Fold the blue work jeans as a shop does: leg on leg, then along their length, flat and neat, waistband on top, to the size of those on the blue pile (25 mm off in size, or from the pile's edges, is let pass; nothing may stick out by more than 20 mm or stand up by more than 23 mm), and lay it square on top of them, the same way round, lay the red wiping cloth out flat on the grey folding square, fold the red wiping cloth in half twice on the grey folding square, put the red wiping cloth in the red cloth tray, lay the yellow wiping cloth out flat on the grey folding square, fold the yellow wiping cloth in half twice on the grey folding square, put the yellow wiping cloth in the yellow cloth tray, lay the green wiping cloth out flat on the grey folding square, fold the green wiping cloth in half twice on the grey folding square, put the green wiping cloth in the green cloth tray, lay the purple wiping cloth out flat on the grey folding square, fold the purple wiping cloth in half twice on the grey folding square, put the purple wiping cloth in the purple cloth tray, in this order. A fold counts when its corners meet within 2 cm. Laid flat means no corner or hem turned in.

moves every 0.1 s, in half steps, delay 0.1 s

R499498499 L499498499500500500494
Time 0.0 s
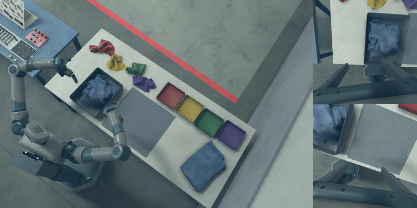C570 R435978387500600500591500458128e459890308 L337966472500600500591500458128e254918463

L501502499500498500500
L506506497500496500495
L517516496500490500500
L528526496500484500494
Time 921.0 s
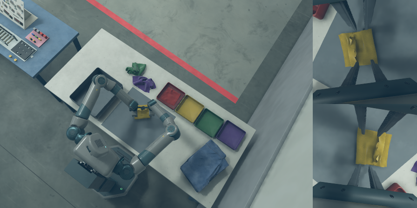C570 R510999424497600503495497600028e548934353 L476999422506600504506504400045e407924449

R488506537501516493500 L497502506500500506500
R487506535501516493497 L497504506500498506500
R490506526500512494500 L497504506500498506500
R492508517501508496500 L500506503
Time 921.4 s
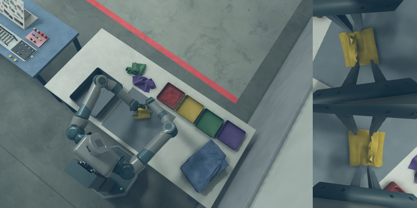C570 R508999429500600503503497600019e543935358 L476999423503600504506504400042e409925449

R496510510 L501508501
R497514503 L500512500501500501503
R499518501 L499514499500500500503
R500520500500500500500 L499516499500500500495
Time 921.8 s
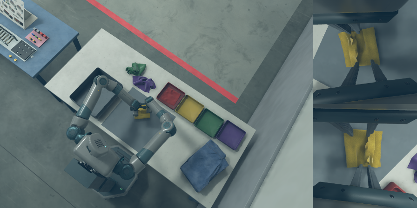C570 R507999431502600503506497600019e541936360 L476999424501600504507504400045e410926448

R500520500 L499516499
R499516499500500500504 L499516499
R499512499 L498512496
R499508499500500500504 L500508497500500500506
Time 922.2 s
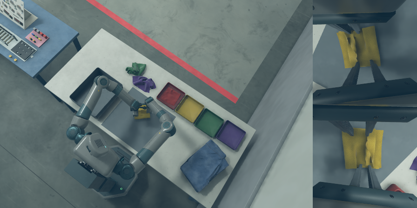C570 R507999431501600503506497600023e540939361 L476999424501600504507504400040e410928448

L499502499
R500502500500500500505 L497500503500500500506
R500502503 L497500506
R499502504499500499505 L498500509500500500505
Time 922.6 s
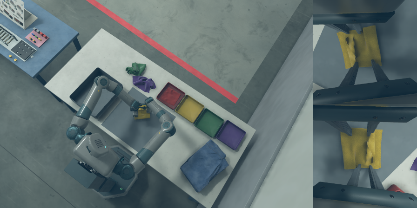C570 R507999432501600503506497600030e540940361 L476999424501600504507504400051e411929448

R500502506 L498500509
R499502507497500500504 L498500509500500500505
R499502507 L498500509
R498502509500500500505 L499502510499500499505
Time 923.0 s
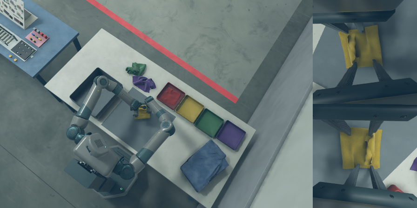C570 R507999433502600502506498600039e539940362 L475999425501600503507503400060e410929449

R499502510 L499500510
R499500510500500500505 L499500510500500500505
R500502508 Le501500499
Re492504506 L499500504
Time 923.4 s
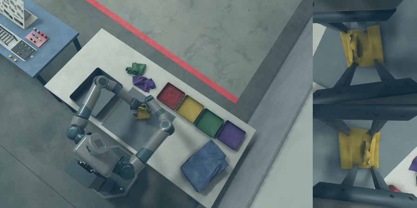C570 R507999434501600501506499600049e538941363 L475999427502600503507503400070e408929449

hold
hold
hold
L500500500500500500500
